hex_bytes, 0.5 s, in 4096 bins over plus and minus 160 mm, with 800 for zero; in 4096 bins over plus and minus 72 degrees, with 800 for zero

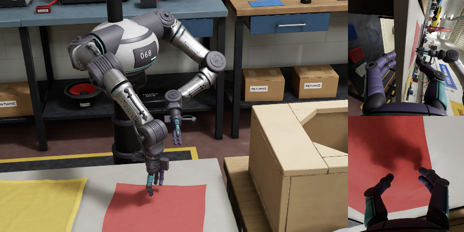R -73 831 1130, -1 100 0, 34 0 94, 40, tips 0 -26 96, 8 25 97, -8 25 97. L -7 834 1396, 8 30 -95, 2 -96 -29, 31, tips 0 21 96, 8 -21 97, -8 -21 97. Camera 1760, -1 47 88, 100 2 0

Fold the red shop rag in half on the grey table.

7FC80287A8008008008468008008008008008008008008008008008008008008009EC800800800800800800800800800
